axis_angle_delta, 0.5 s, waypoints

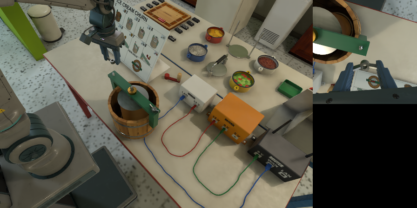R 422 133 292, 0 -1 -100, -45 89 -1, 41. Base. Camera 220 -376 786, 36 41 -84, 79 -61 4

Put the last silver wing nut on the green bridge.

position: -1.8 -1.5 -2.2; rotation: 0.00 -0.02 1.00 6.0; gripper: 3.1
base: 0.0 0.0 0.0
